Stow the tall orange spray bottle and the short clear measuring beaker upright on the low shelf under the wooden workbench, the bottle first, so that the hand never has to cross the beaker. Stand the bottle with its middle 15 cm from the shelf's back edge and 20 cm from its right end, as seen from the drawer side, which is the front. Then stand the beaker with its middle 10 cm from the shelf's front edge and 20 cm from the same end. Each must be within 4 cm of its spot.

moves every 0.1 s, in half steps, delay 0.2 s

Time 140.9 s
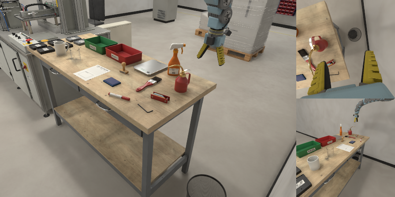C533 R581601491500600500571500430092e537510463

hold
R505508509
R515518520501504497500
R528528539504508494500
R538536557506510494500
R539536567506512494500
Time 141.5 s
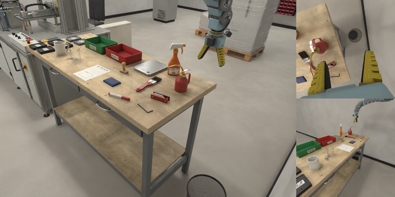C533 R584604495502600502569500428092e539514467

R535526568507514489500
R530520566506514487500
R527510573506516487500
R524500591509522484500
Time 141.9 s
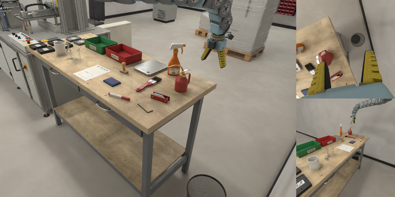C533 R592611511507600506561501420092e540527478

R519482601510528480500
R506468601509528478500
R492462596509526478500
R484458583509524478500e437538546
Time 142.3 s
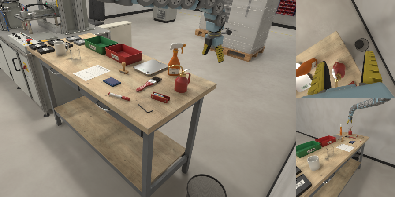C533 R594608529520598510546500411092e535530492

R475460576508522480500
R470454569508522478500
R461456568508522479500
R454454564506520475500
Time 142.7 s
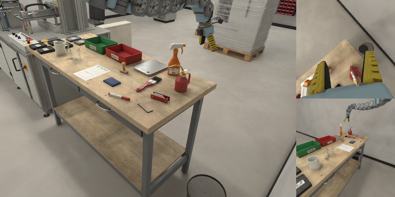C533 R589598546535593511530500405092e521538504

R442450568506520473500
R430454563505520471500
R429452558502518468500
R421460554502516468500
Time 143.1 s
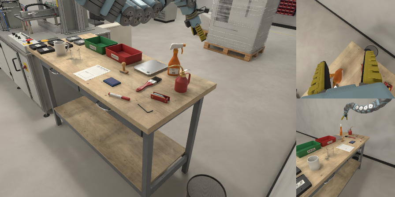C533 R577588560553584509516501401092e499546518

R417462553502514468500
R410468547501512466500
R407472544499510465500
R405478538499510465500
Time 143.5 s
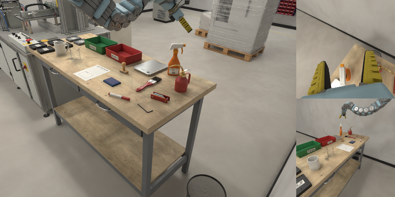C533 R556579571574567504506501400092e472553530

R402484535501508464500
R403492530499504466500
R413494525498502469500
R430498519500502475500
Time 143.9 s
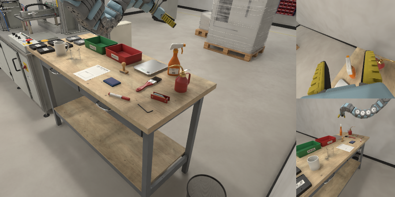C533 R535576578588547501501500400092e449563533

R449502513501502483500
R473502507499500490500
hold
hold
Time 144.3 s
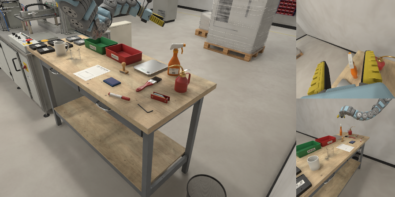C533 R526576580593537501501500400092e439569532

hold
R500500500
R500504500
R500516500e496510501
R500530500e496526501
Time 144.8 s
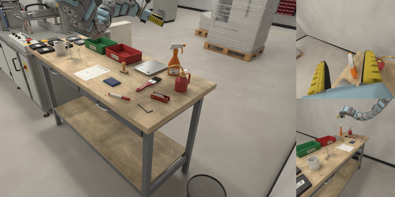C533 R526576580593537501501500400092e439569532

R500542500e500540500
R500548500e501546497
R500546500e502544499
R498542501e500542500
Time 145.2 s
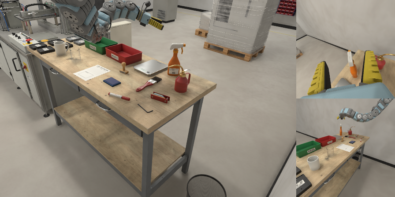C533 R526584580593537501501500400092e438577532

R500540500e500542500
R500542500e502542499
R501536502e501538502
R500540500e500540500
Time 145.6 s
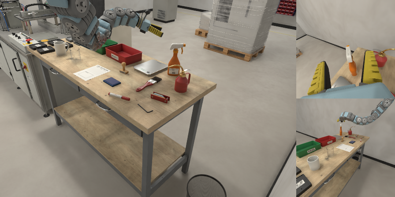C533 R526595580593537501501500400092e438586532

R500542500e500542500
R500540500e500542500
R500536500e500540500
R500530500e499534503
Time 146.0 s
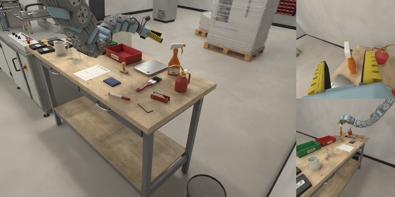C533 R526604580593537501501500400092e438595532

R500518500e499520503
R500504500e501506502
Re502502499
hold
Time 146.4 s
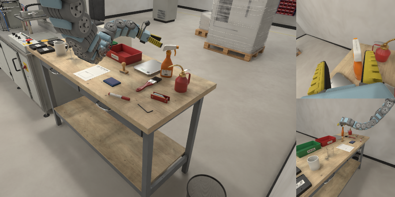C533 R526608580593537501501500400092e438600532

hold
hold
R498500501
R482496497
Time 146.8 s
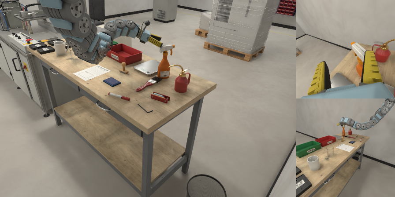C533 R526608580593537501501500400092e438600532

R466490492500498500500
R453492480500492500500
R452494463500484500500
R463506445500480500500
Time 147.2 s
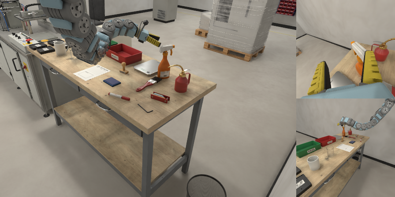C533 R519606578592538504504500400092e432601529

R477516438499478498500
R491516446499482498500e460520435
R497512461499488498500e473510456
R503504482499494498500
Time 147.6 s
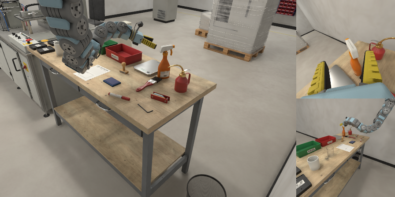C533 R514608566590539519520500402092e421606514

R502502493
hold
hold
R516498499499498498500
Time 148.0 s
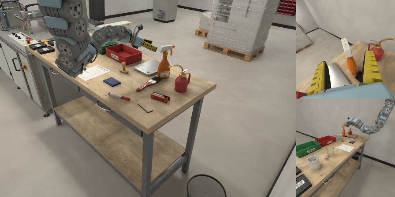C533 R514609564590538522523500403092e419607511

R535496499499494498500
R556500503502492499500
R566508508502494499500
R560512509500494500500
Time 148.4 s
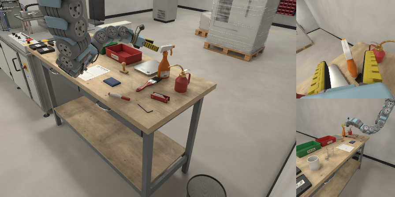C533 R521609564589537524526500404092e424606512

R547514509
R535514509
R526510508
R512506504
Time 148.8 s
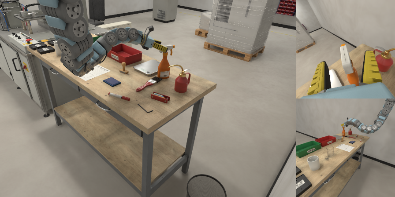C533 R531611566589537526528500404092e434607514

hold
hold
R500500500502500499460
R503500501500500500460
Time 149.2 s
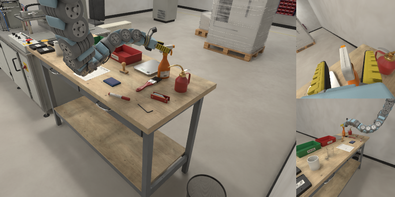C533 R533612567589537527529500404092e435607514

R503500501500500500460
R503498501500500500460
R499500498500500500460
R500500500500500500460
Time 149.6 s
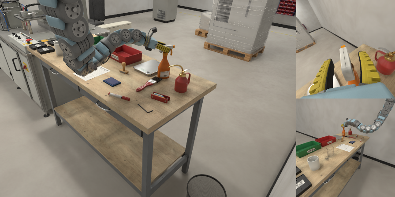C533 R534612567589537527529500404049e436607514

hold
hold
hold
hold
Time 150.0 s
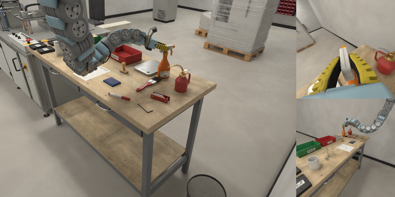C533 R534612567589537527529500404020e436607514

R500490500
R499476498
R501452497
R499436498e491464518
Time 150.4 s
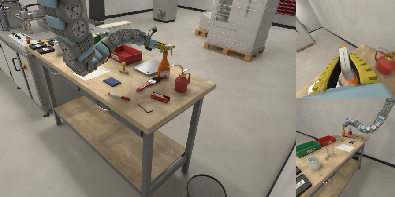C533 R534610567589538527529500404020e436606515

R497436497501498497500e491464516
R497444497e493472511
R500458494e497480509
R499468498
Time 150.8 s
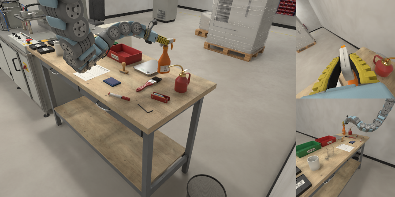C533 R533598565588538528530500405020e434599518

R498484501
R498494501500498500500
hold
hold
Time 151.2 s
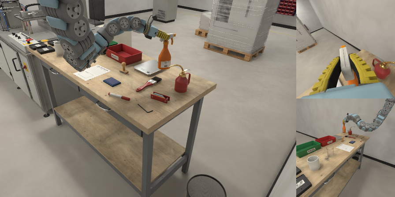C533 R533593565588537528530500405020e434596519

R501498502
hold
R501498502
R501496502
R501496502
hold
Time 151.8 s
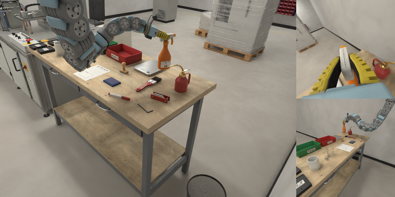C533 R533594565588537529531500405020e434596519

hold
hold
B498500500
B493500500
B485500500
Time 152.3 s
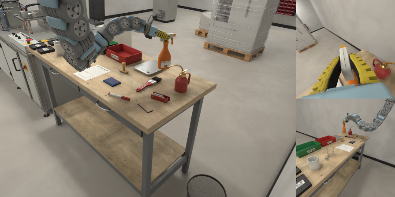C533 R533593565588537529531500405020e434596519

B477500500
B469500500
B462500500
B455500501
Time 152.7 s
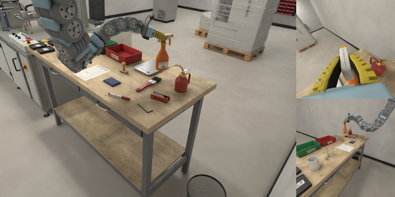C533 R526593558588537529531500405020e427596512

B449500501
B444500500
B440500500
B436500500
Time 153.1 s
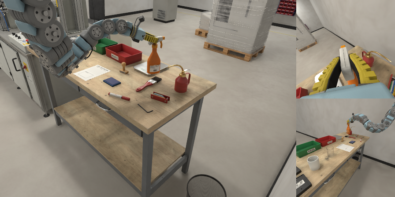C533 R509593541588537529531500405020e412596497

B433500501
B431501501
B430501500
B430500500
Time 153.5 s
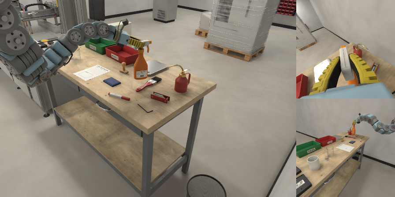C533 R490593522588537529531500405020e391596476

B431500500
B433500501
B435500501
B438501500
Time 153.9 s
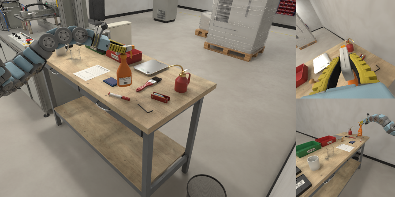C533 R468593501588538529531500405020e369596454

B442501500
B447500500
B453500500
B460500500
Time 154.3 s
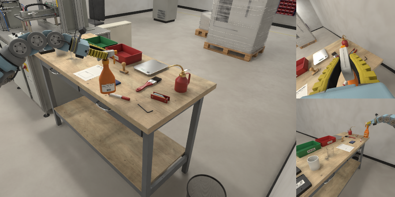C533 R450594482588538529531500405020e351596436

B466500501
B474500501
B481500500
B489500500
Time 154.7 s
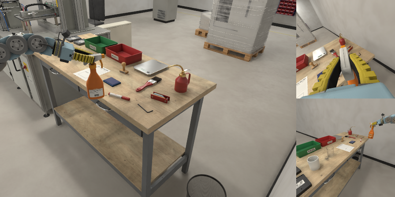C533 R438594471588538529531500405020e340596425

hold
hold
hold
R500500500
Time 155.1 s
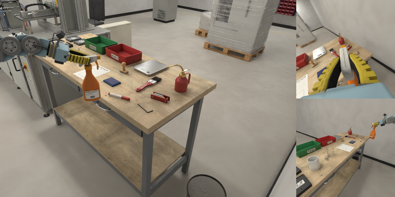C533 R437593470588537529531500405020e338596423

R500506500e500506500
R500512500e500514500
R500518500e499520503
R500522500e499526503
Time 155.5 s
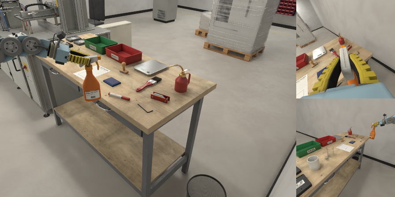C533 R437595470588538529531500405020e338598423

R500530500e500532500
R500536500e500538500
R501542502e500542500
R499546503e499546498
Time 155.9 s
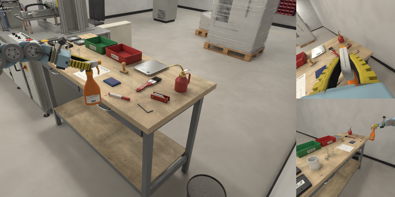C533 R437604469588537529531500405020e338605422

R500546500e499546498
R500546500e499544498
R500540500e500540500
R500536500e500538500
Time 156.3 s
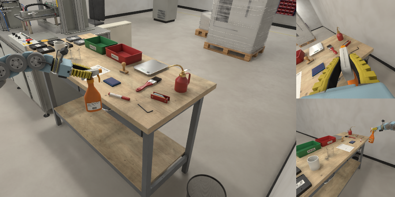C533 R437613469588537529531500405020e338615422

R500534500e501536502
R501536502e501538502
R501538502e500540500
R500536500e500538500
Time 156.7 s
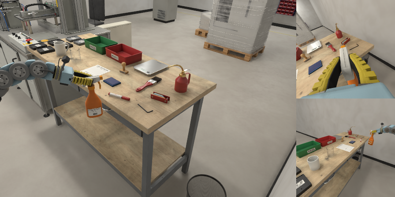C533 R437623470588537529531500405020e338624422

R500534500e498536501
R500534500e499538503
R500538500e500542500
R501538502e500540500
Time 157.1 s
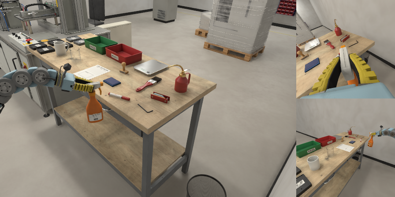C533 R437631469588538529531500405020e338633422

R501538502e500538500
R500536500e498536501
R500536500e498538501
R500536500e501540502
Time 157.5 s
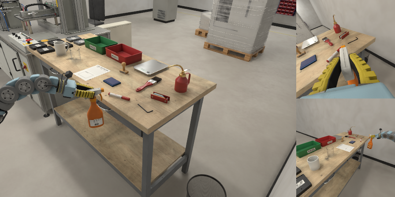C533 R437639469588537529531500405020e338641422

R501538502e500542500
R501540502e500542500
R500538500e498540501
R500538500e498540501
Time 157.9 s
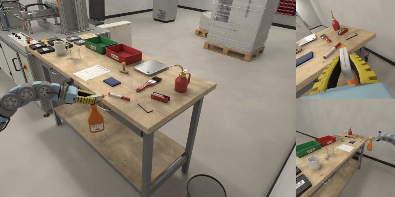C533 R437648470588537529531500405020e338651422

R500542500e500542500
R501540502e500542500
R500540500e500542500
R501538502e500542500
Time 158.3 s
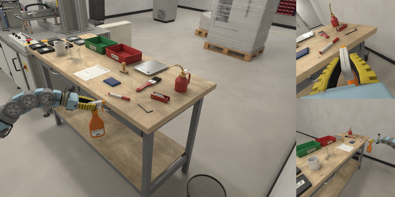C533 R437658469588537529531500405020e338660422

R498540501e500542500
R500536500e498538501
R500540500e500540500
R501536502e501538502
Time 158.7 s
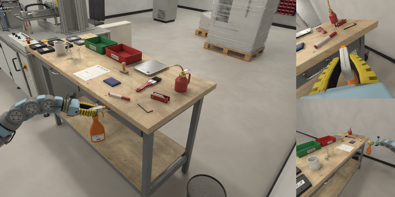C533 R437667469588538529531500405020e338669422

R501536502e500538500
R501536502e500536500
R500534500e498536501
R500536500e498538501
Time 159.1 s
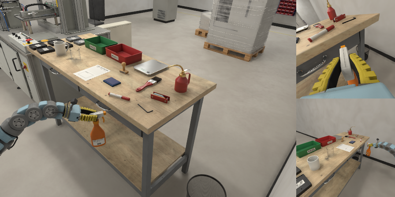C533 R437677470588537529531500405020e338678422

R500536500e501540502
R500538500e500542500
R501538502e500540500
R501536502e501538502
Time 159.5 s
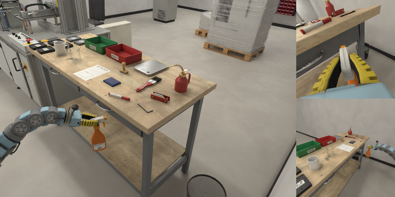C533 R437684469588538529531500405020e338686422

R500528500e499532504
R500520500e499526504
R501514502e501520502
R501508502
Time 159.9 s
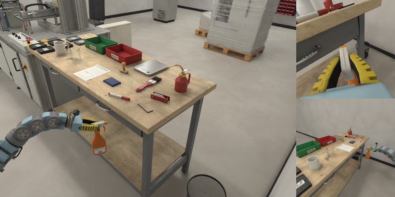C533 R437691469588538529531500405020e338694423

hold
hold
hold
R504514501500496500500
R509530501500494500500
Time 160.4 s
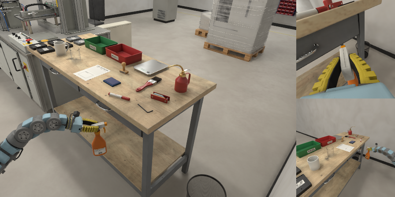C533 R437692469588537529531500405020e338695423

R515552499500490500500
R518570503500484500500
R518584505498480501500
R517592507498480501500
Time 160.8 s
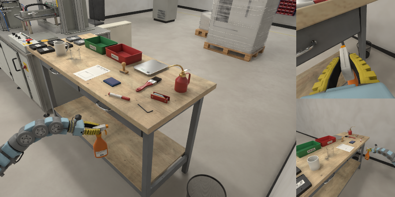C533 R440704470586537536539500408020e340701418

R514596510500478500500
R511598513501478502500
R506598513499478503500
R503598516498478501500
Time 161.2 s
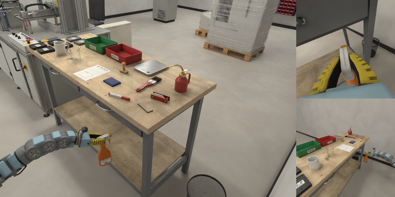C533 R443725473580537548552500414020e345712410

R500600513498480501500
R499598511501480502500
R499596509501482502500
R500594506499484503500
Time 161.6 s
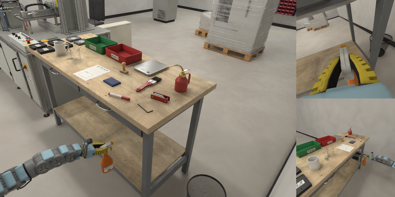C533 R443747476572536559564500423020e353724401

R503578503498486501500
R503564501498488501500
R504544501498492501500
R503528501499496503500
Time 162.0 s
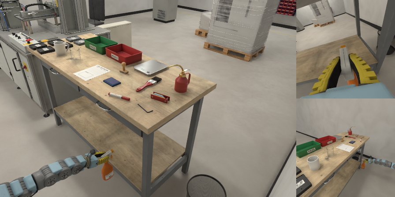C533 R443764477566536566571500429020e361731395

R501510502
R501502502500498500500
hold
hold
